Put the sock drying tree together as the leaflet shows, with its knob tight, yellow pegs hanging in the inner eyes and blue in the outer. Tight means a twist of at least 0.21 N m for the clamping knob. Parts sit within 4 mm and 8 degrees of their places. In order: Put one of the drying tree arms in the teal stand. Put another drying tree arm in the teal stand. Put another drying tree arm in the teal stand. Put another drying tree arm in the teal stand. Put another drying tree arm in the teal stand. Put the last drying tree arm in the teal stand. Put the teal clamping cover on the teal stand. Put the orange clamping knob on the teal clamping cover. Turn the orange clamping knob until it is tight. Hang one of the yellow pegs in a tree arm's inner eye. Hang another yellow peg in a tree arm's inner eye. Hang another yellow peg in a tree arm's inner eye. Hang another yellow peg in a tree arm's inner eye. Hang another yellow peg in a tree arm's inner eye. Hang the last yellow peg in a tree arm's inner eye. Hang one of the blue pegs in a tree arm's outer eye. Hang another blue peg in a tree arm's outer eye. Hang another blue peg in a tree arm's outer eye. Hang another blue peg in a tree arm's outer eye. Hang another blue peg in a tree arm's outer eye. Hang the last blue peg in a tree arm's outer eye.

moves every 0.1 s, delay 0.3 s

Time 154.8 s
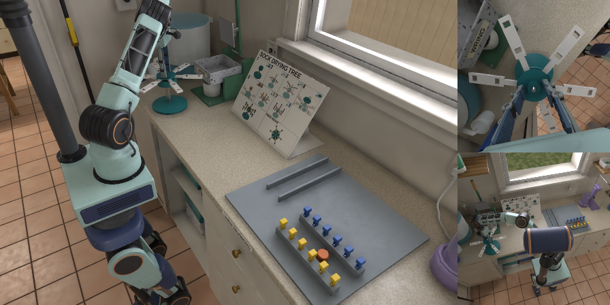C539 R429649584499600500484500401046e444567498

R499475500
R500479500
R500483500
R500490500
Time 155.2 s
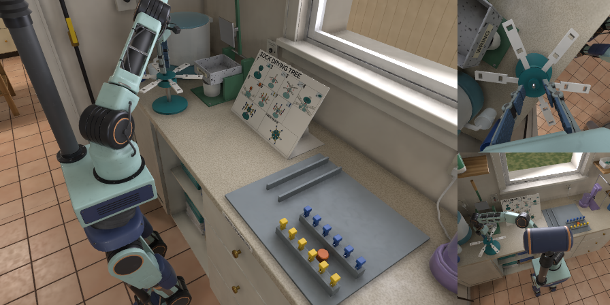C539 R429643584499600500484500401046e443566498

R500494500
hold
hold
hold
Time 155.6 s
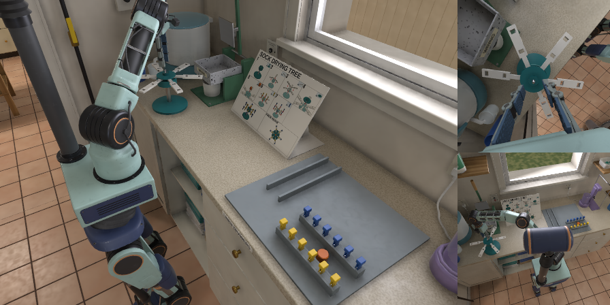C539 R429636584499600500484500401046e441564497

R505499493
R510499485e512489486
R515498478500503500500e515484480
R518498473500505500500e514480475
R521498468500508500500
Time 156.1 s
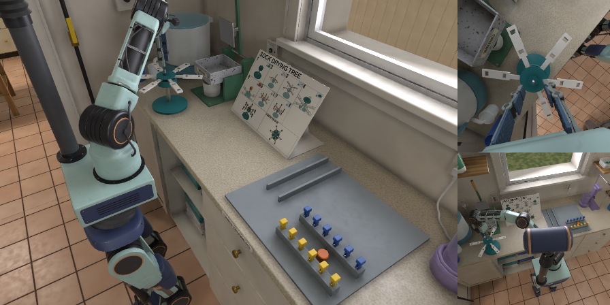C539 R429636583499600500484500401046e442563496

R523499464500510500500
R525498461499511500500
R527498459499512500500
R527498458499514500500
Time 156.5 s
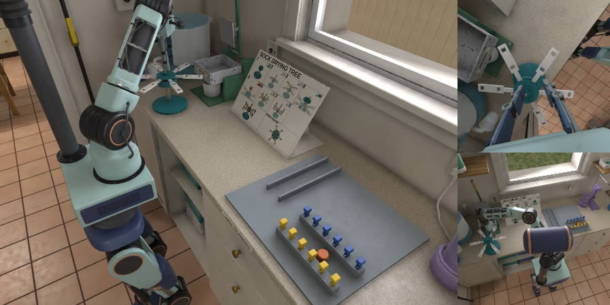C539 R437635572499600500477500403046e448555484

R526498458499515500500
R526498459499515500500
R527499459499515500500
R527499460500515501500
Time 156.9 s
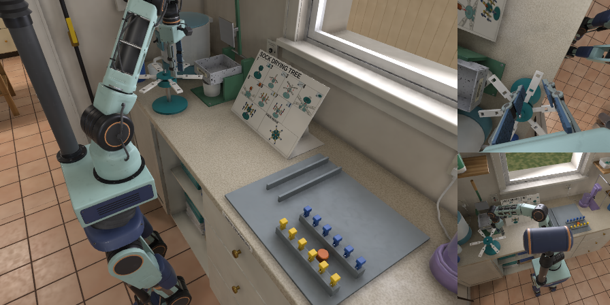C539 R448635554500600501459500409046e449544468

R527499460500516500500
R527498460499517500500
R527498460499517500500
R527499460499517500500
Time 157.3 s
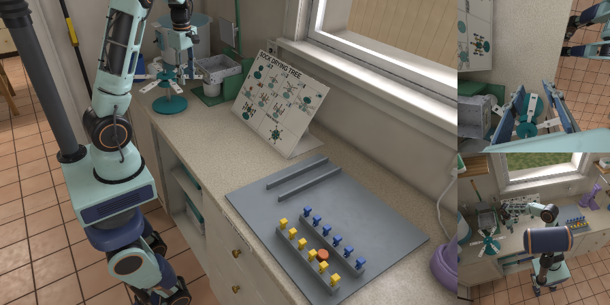C539 R460634536499600501439500421046e444536453

R525499461499517500500
R525499462499517500500
R524499463499517500500
R525500462499517500500
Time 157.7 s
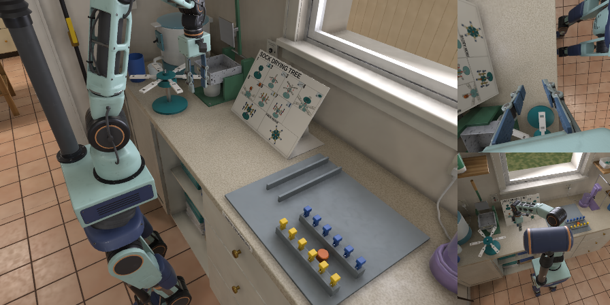C539 R472634518499600502421500439046e436532443

R524501463499517500500
R524501463499517500500
R525501463499517500500
R525501462499517500500
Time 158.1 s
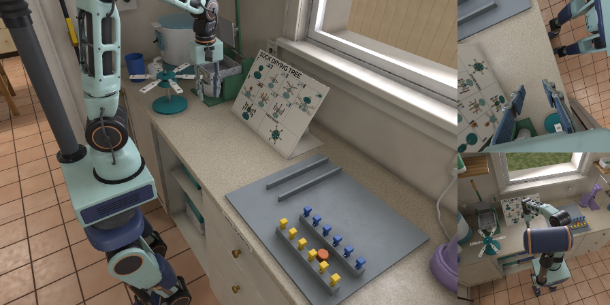C539 R482633501499600502407500462046e430530438

R524501462499518500500
R524501463500517500500
R524502463500517499500
R524503463499517499500
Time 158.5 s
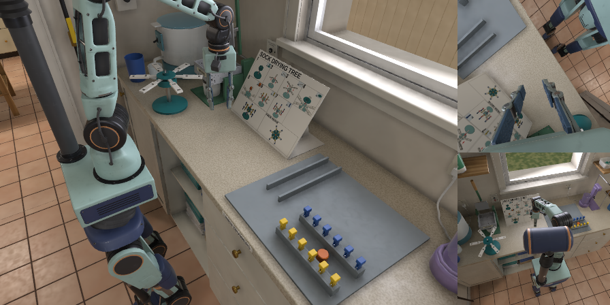C539 R493634484499600501401499487046e429530435

R524504462499517500500
R526504462499517500500
R526505462499517500500
R526505461500517499500
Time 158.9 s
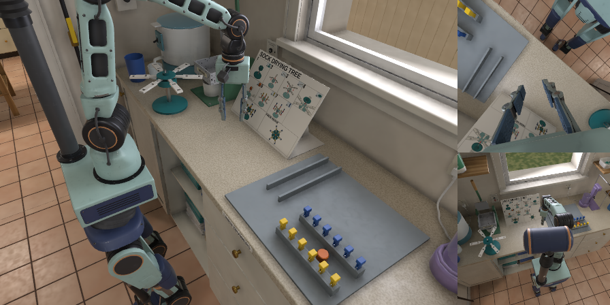C539 R503635468500600502401500514046e430530433

R525505461500517499500
R526505460499517500500
R527507460499516500500e522506489
R527507459500516499500
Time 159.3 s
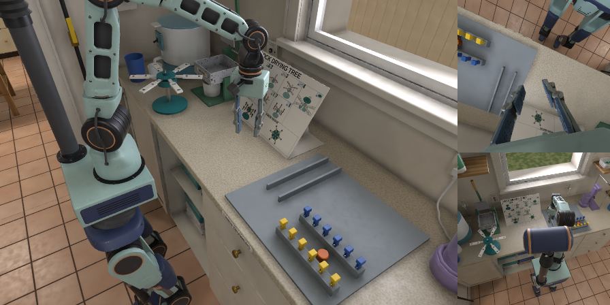C539 R515637450500600502408499539046e437531431

R526507458500516499500
R526507460499515499500
R526507460499514500500
R525507461500513500500
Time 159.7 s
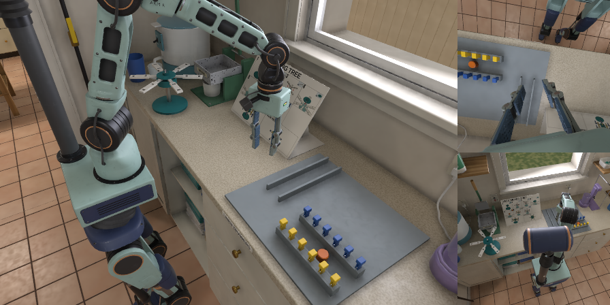C539 R526639432500600502421499561046e446534426

R526508460500512499500
R526508460499511499500
R527507459499511499500
R527507460500508499500
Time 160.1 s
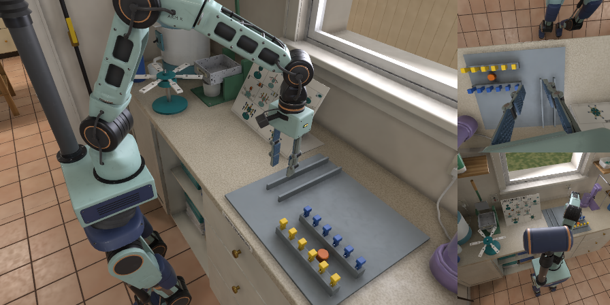C539 R538642414500600502437498577046e457539421

R526508460500504499500
R526510461499502500500
R526513462
R523522466
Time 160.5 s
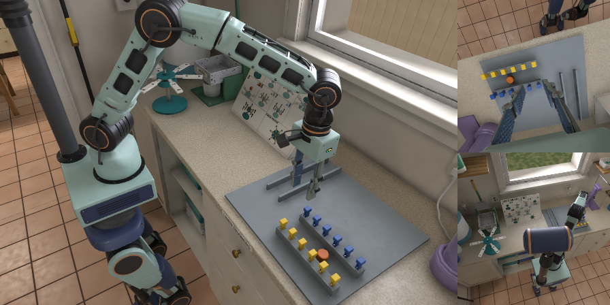C539 R549646396500600502449499586046e468546414

R518532471
R512539482
R506541492
R502538498
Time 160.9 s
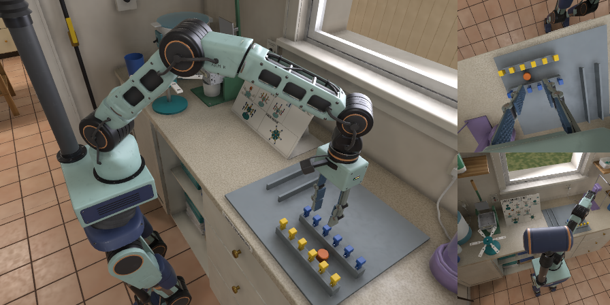C539 R560652379499600501451499587046e480559406

R500531500
R500523501500500499500
R500515501
R500508500
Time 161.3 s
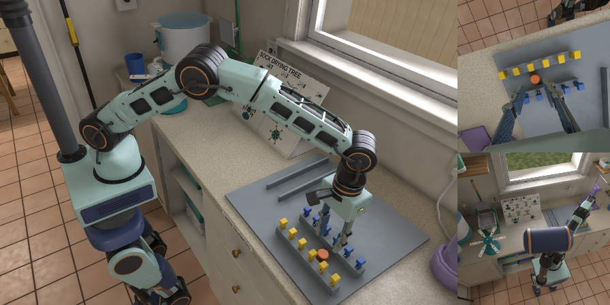C539 R563669374500600501451499587046e486568402

R500505500
hold
R499501500
hold
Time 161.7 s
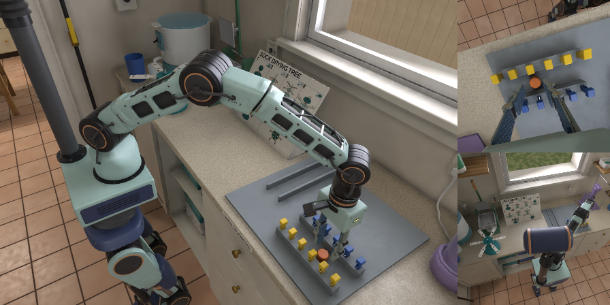C539 R563677374500600501451499587046e488571401

hold
hold
R500507501
R500513502
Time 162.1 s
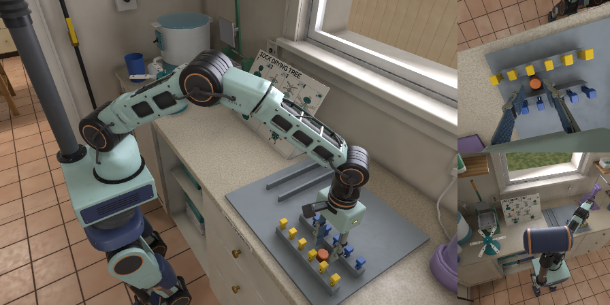C539 R563677374501600501451499587046e488571401

R500517502
R500517502
R499514502
R500509501
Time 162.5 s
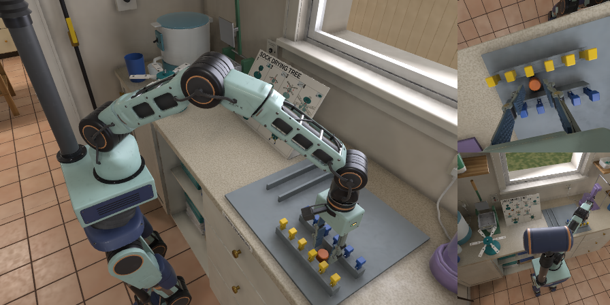C539 R563681375500600501451499587046e488572401

R500505500
R500503500
hold
hold
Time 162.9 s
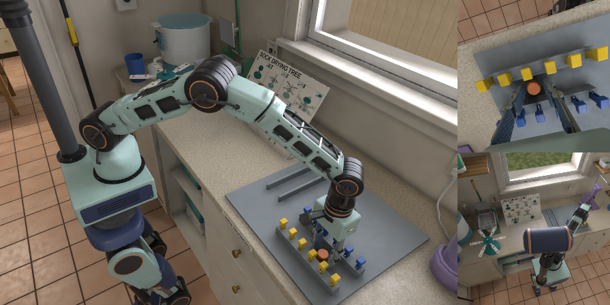C539 R563686375500600501451499587046e490574401

hold
R500500500500500500460
R500500500500500500460
R500500500500500500460
R500500500500500500463
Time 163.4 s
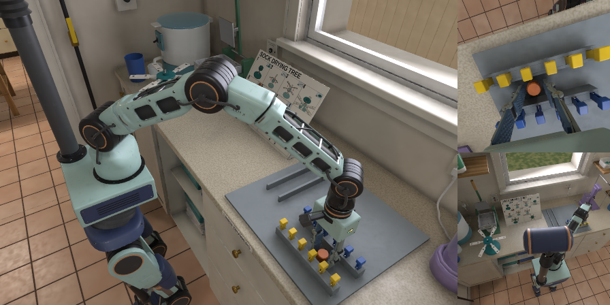C539 R563687375500600501451499587046e490574400

hold
hold
hold
hold
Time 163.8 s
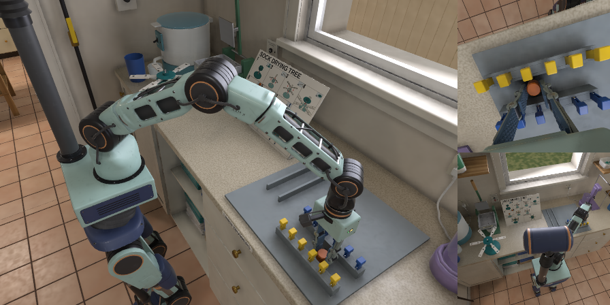C539 R563687375500600501451499587031e490574400

R500492500
R500483500
R500475500
R500470500
R500462500
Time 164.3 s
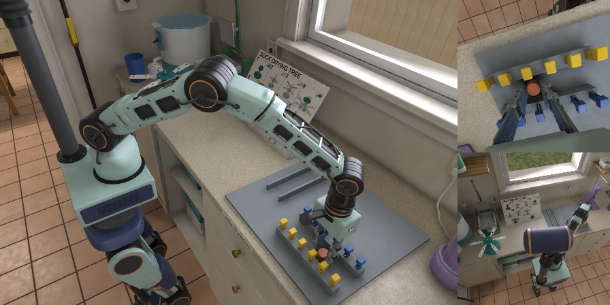C539 R563685375501600501451499587031e490574401

R500457501500498500500
R498454504500492500500
R494454509500487501500
R488460518500484501500
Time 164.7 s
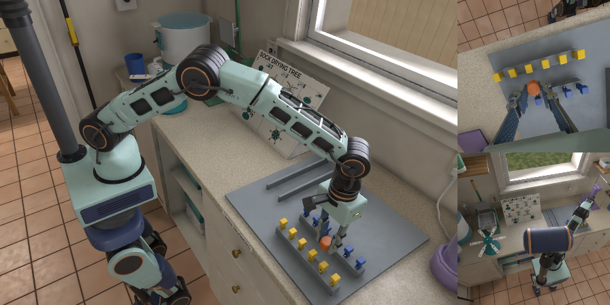C539 R563670375501600501450500587031e486568402

R483468527500482500500
R479478534500482500500
R476487537500482501500e476477510
R476493537500481501500
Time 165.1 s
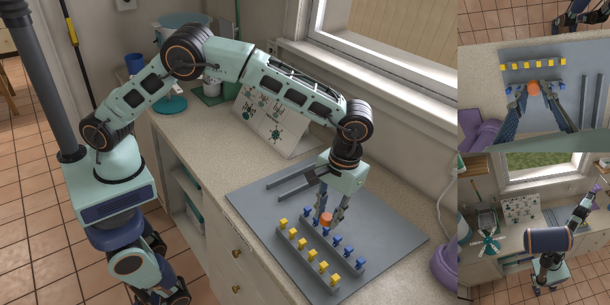C539 R559651381501600501434500575031e479558405

R478494535501482501500
R478494536501481501500
R478495535500481501500
R478495533500482501500
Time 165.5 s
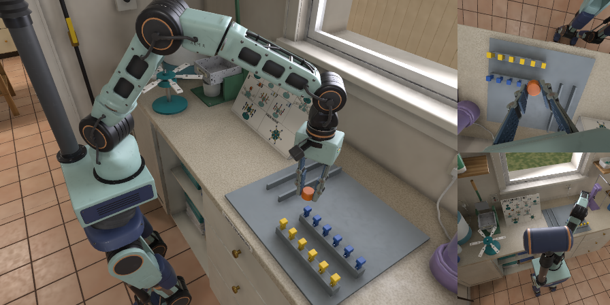C539 R549646397501600500415501553031e468547410

R480495532500482501500
R481495532501481500500
R480495532501481500500
R480495530500481501500
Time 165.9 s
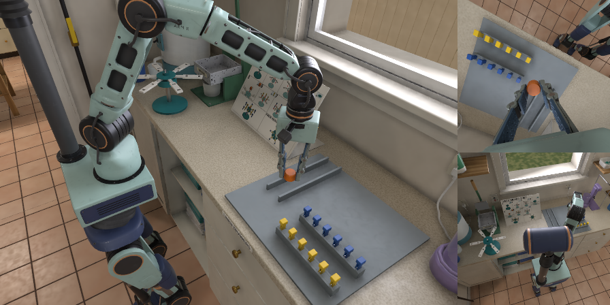C539 R540643413500600500404500527031e459540416

R481496529500482501500
R481496530500482501500
R482495530500481500500
R482495530501481500500
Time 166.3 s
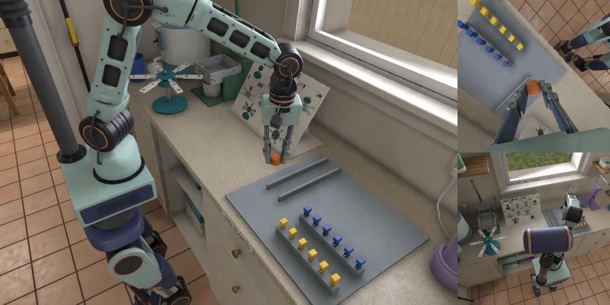C539 R531641426500600500400500498031e451536420

R482495528501481501500
R481495528500481501500
R482496528500482500500
R482497527500482500500
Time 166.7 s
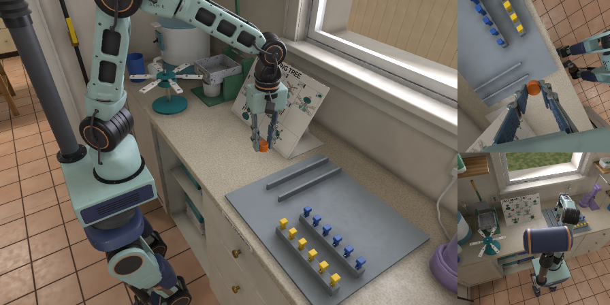C539 R523639440500600501405500470031e445533424

R483496527500481501500
R483497528500481501500
R483497528501481500500
R482496528501482500500
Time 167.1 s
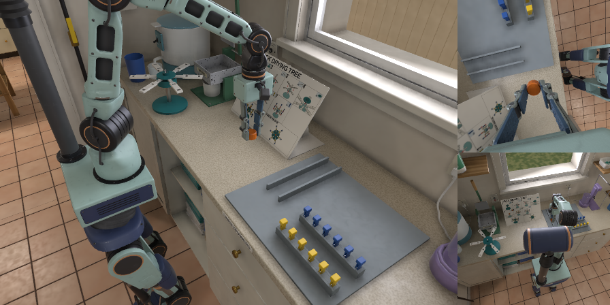C539 R515638452500600500417500444031e439532428

R482496528500482500500
R483497528500481500500
R483497527500481501500
R482497527500481501500
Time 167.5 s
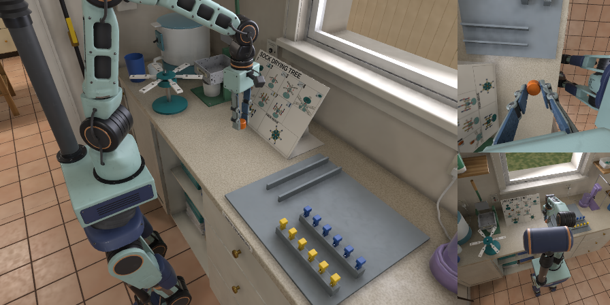C539 R507636464500600500436500423031e435531430

R482497527501481500500
R482498526501482500500
R482498527500482501500
R481498528500481501500
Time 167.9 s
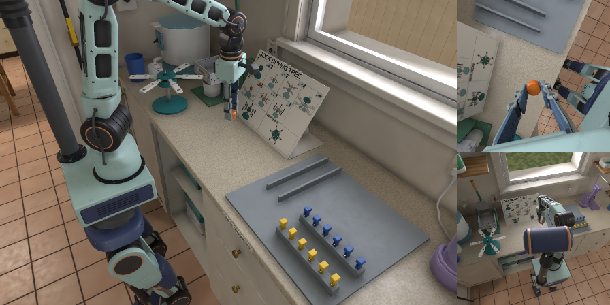C539 R499635476499600499461499408031e432530433

R482498528500481500500
R481498527501482500500
R482498527501482500500
R482498529500481500500
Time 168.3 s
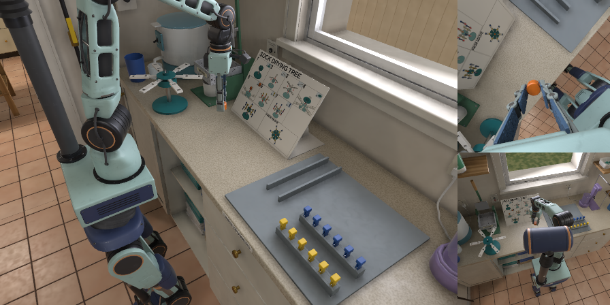C539 R491634488499600499489499401031e431530434

R481499529500482500500
R481499529501482501500e513503504
R480499529501481501500e515504504
R481499529500481500500
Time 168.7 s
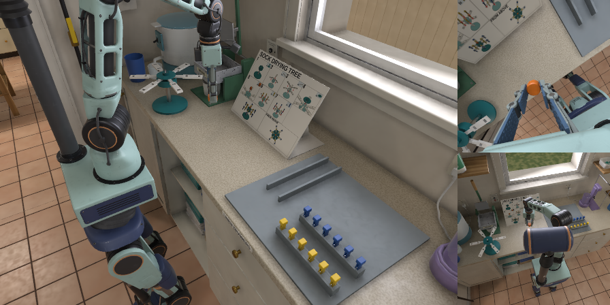C539 R483633501500600499518499402031e433531436

R481499530500482500500
R480500531501481500500
R479500531501481500500
R479500532501482500500
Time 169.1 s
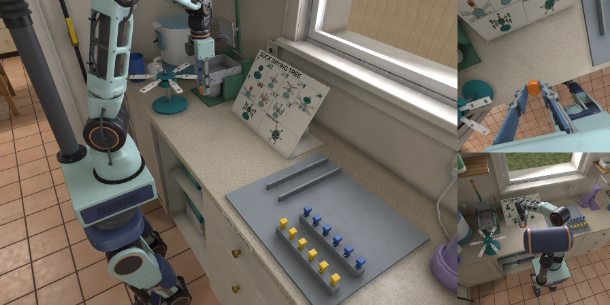C539 R475633514500600499545499411031e439532439

R479500533500482500500
R478501534500481500500
R477501535501481501500
R475500535501481501500
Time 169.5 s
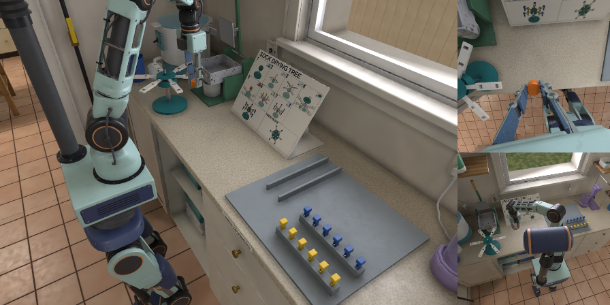C539 R466633528500600499568499427031e447536445

R475499536501482500500
R473499539501482500500
R472500539500482500500
R472501540500482500500
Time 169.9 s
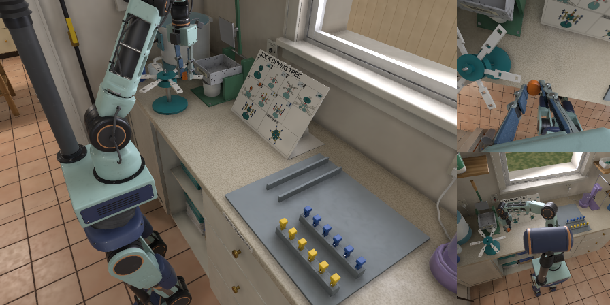C539 R456633543500600499586500450031e454542456

R472500542501483500500
R473500541501487500500
R473500540501491500500
R475502537
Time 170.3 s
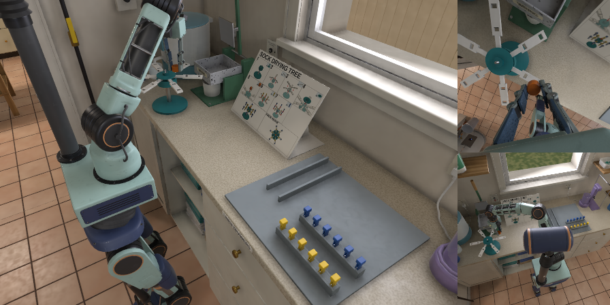C539 R444632561500600498597499475031e456551473

R478504533
R484510524
R490516515
R495515508
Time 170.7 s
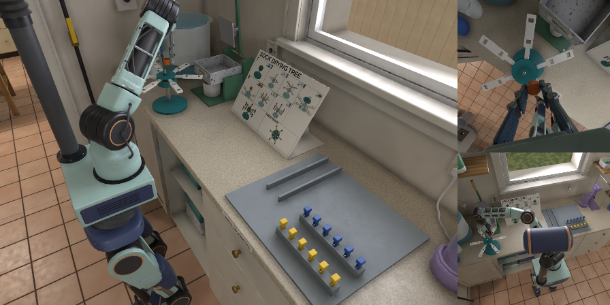C539 R433633578500600498599500486031e450562491

R498511502
R500507500
R501504500
R500502500
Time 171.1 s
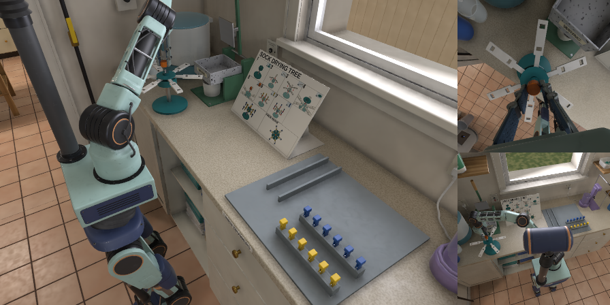C539 R429639584500600499599499486031e446568498

hold
R500501500
hold
hold
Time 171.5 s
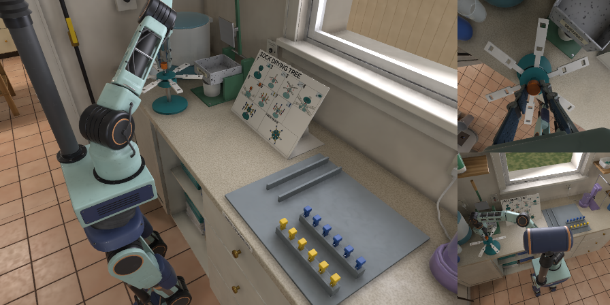C539 R429641584500600499599500486031e446569498

hold
R501500500
R501501500
R501502500
hold
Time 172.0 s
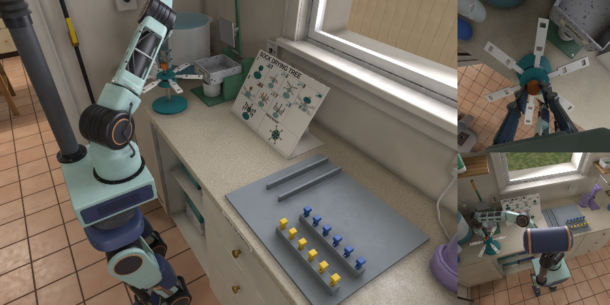C539 R429641584500600499599500486031e446569498

R500502500
R500503500
R500503500
R500503500
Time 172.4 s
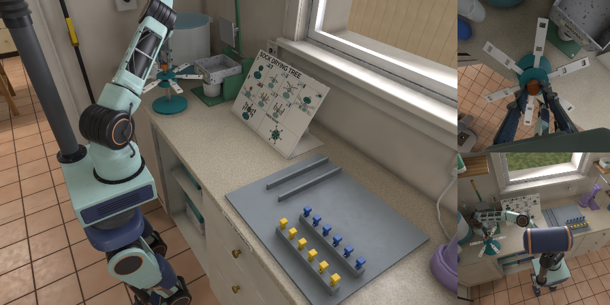C539 R429641584500600499599500486031e446569498

hold
R500501500
R500501500
hold
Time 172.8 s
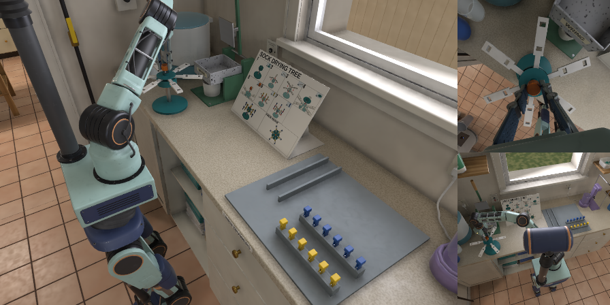C539 R429643584500600499599500486031e447569498

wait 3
R500501500500507500500
R500501500500515500500
R500501500500524499500
R500501500500531499500
R500500500500533500500
